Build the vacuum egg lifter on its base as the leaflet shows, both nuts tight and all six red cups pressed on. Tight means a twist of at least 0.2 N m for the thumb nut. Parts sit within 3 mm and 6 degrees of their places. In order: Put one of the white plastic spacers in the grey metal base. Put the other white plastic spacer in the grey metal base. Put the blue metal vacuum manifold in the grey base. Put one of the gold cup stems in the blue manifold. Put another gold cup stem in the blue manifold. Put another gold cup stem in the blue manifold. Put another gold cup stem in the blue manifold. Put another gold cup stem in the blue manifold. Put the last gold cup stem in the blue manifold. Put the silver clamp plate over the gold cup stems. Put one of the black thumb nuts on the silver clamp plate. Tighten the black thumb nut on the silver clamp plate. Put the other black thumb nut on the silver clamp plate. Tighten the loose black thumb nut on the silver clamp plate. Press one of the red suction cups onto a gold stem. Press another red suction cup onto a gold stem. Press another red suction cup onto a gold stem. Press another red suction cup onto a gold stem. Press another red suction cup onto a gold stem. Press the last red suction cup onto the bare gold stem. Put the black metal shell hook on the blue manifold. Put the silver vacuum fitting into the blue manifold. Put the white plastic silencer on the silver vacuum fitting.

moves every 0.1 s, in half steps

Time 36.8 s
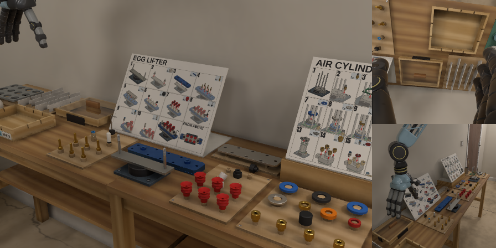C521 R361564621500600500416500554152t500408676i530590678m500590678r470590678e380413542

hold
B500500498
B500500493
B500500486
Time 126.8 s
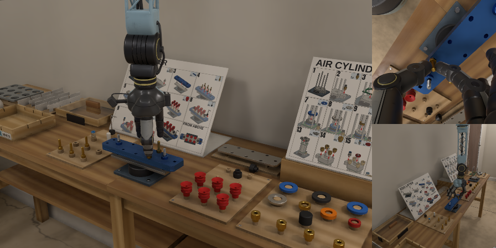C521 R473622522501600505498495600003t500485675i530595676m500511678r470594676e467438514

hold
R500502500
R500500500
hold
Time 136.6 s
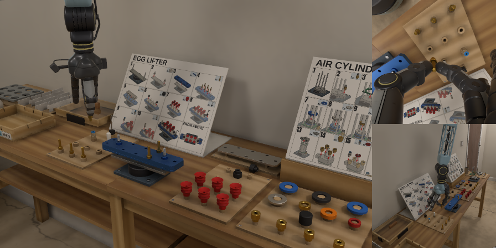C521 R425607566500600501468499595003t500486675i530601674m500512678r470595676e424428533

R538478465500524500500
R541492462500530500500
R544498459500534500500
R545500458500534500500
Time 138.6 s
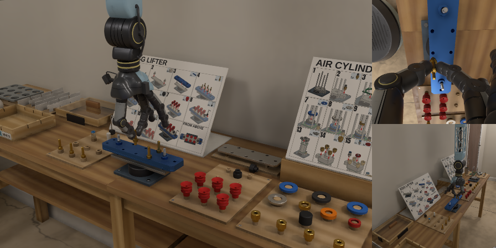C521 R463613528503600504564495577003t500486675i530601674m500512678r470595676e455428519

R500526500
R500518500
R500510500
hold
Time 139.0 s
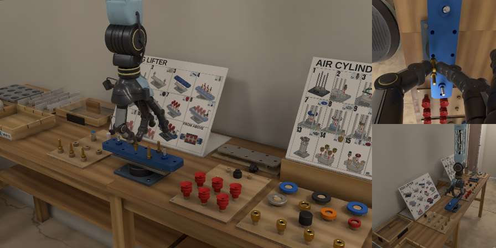C521 R463617529503600504564495577003t500486675i530601674m500512678r470595676e456432520

hold
hold
R500502500
R499504501500500497500
R497506503
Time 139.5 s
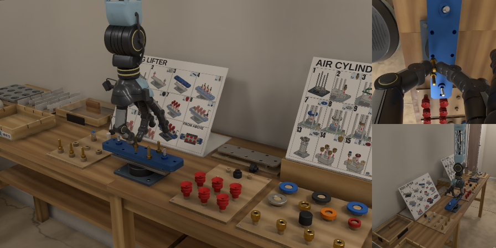C521 R463618529504600504564494577003t500486675i530601674m500512678r470595676e455433521

R497506503501500499500
R499504501501500499500
hold
R497502500
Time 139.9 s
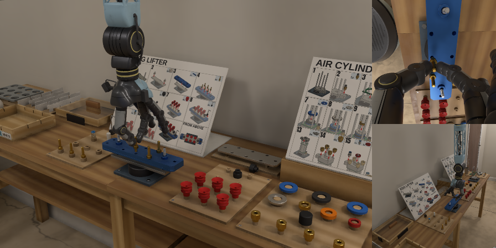C521 R463618529505600505564493577003t500486675i530601674m500512678r470595676e454434522

R499504499
R500504500
R500504500
hold
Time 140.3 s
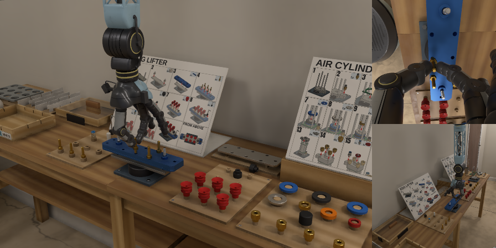C521 R463619529505600504564493577003t500486675i530601674m500512678r470595676e454435522

R500502500
R500504500
R500506500
R500506500
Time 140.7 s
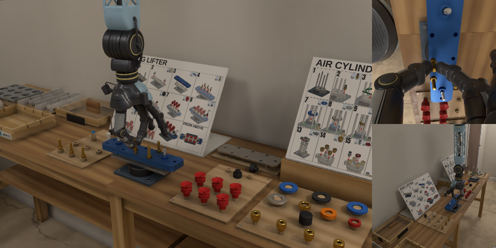C521 R463620529505600504564493577003t500486675i530601674m500512678r470595676e454436522

R500506500
R500506500
R500506500
R500504500
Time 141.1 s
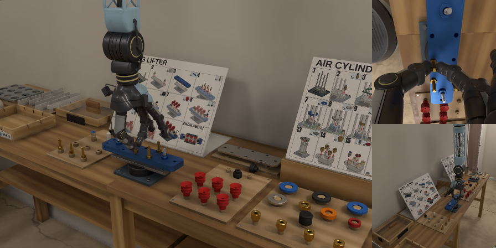C521 R463622529505600504564493577003t500486675i530601674m500512678r470595676e454437523

R500504500
hold
R499502499
R499502499
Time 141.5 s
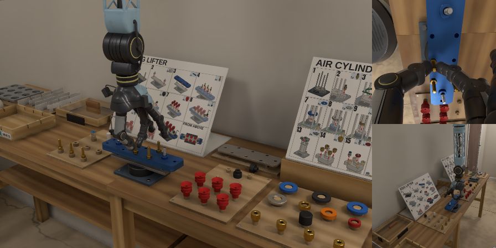C521 R463622529505600505564493577003t500486675i530601674m500512678r470595676e454438523

hold
R501502499
R501502499
R500502500
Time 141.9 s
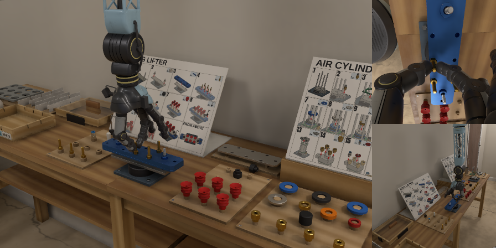C521 R463622529505600505564493577003t500486675i530601674m500512678r470595676e454438523

hold
R500500500
hold
hold
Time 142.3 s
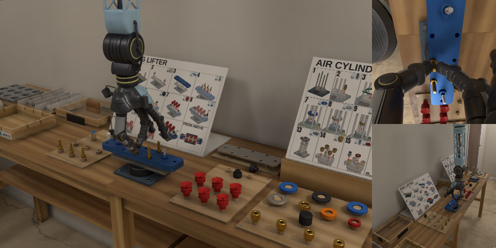C521 R463622529505600505564493577003t500486675i530601674m500512678r470595676e454438523

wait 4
Rt500503499m500495498
Rt500499500m500500501
Rm500501500
Rt500499500
Rt500499500m500501499
Rt500498500m500501500
Rt500494500i500503498m500506500r500504498
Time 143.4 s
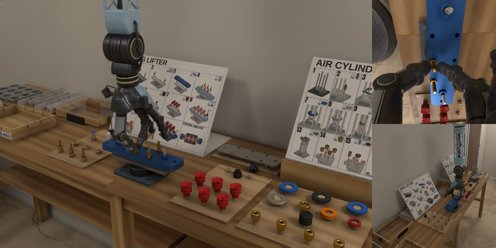C521 R463623529505600505564493577008t500483676i530601674m500514678r470595676e454438523

Rt500493500i500513492m500507500r500515492
Ri500514491r500520489
Ri500513491r500519488
Ri500510492r500514489
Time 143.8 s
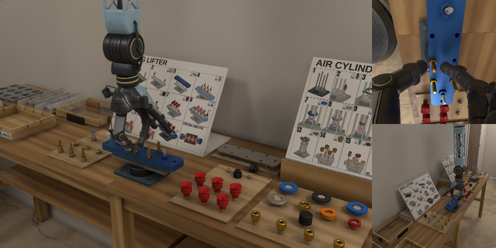C521 R463623529505600505564493577021t500477676i530616665m500521678r470616664e454438523

Ri500510492r500510492
hold
hold
R500494500r500501499
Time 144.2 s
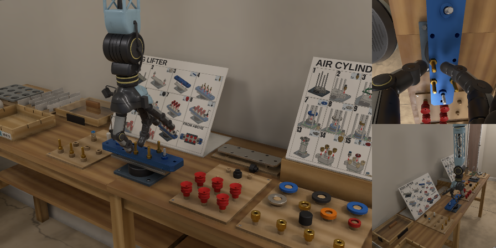C521 R463622529505600505564493577021t500477676i530624658m500521678r470624658e454438523

R500488500i500501499
R499480499
R497472500
R499464501
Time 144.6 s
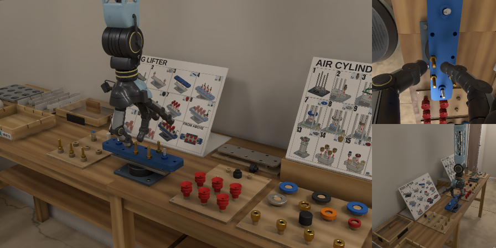C521 R462617529505600505564493577021t500477676i530625657m500521678r470624657e454434522

R496460504
R483464511499492501500
R467474520499482501500
R454488529497476500500
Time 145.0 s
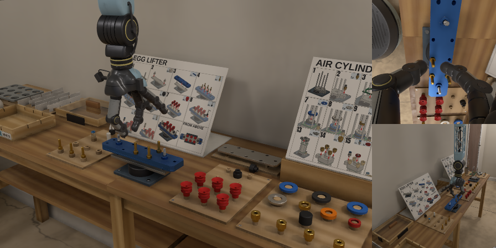C521 R458611532504600505557494582021t500477676i530625657m500521678r470624657e450427522

R445498538496472501500
R438502539496470501500
R436500537499470501500
R435500539499470501500
